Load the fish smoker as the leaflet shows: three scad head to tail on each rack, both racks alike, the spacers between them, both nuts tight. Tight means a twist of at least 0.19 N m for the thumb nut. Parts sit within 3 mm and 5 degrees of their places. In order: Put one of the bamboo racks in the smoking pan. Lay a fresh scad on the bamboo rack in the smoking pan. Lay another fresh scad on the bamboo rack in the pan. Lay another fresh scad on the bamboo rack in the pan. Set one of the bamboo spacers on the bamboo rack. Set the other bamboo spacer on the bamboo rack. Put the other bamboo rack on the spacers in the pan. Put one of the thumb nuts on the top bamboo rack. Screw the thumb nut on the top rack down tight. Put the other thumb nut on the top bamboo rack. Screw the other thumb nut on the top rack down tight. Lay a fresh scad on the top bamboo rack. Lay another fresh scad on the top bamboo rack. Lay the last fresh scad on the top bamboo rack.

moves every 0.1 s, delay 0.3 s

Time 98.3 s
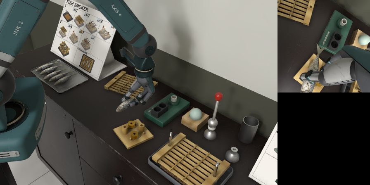C537 R498655436448580470569561540001t548526624i520544619m505540564e452531412

R525498475500502500500
R523498475500503500500
R523498476
R524498477500502499500
R524498477500502499500
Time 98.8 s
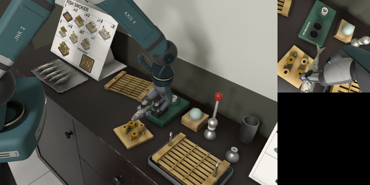C537 R511654423446579472571561536001t548526624i520544619m505540564e458534406

R523499477500501500500
R523501477500501500500
R522500478500502500500
R521500479
R520501480500501500500
